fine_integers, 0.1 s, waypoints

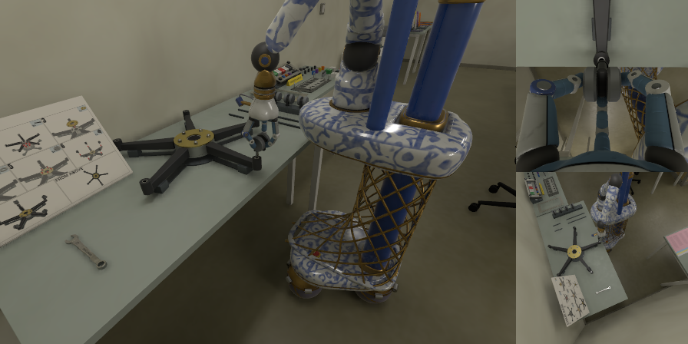R 224 327 915, 5 1 -100, -49 -87 -3, 35, tips 0 -31 145, 27 16 145, -11 7 144. Base. Camera -193 917 1296, 50 -66 -56, -81 -58 -3
22399,32730,91518,-30155,7906,-744,3484,0,-3139,14474,2731,1594,14467,-1129,694,14369,0,0,0

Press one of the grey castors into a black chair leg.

22408,32810,90768,-30052,7915,-978,2042,0,452,12493,-1506,-1164,11070,2475,-1302,10969,11,5,0
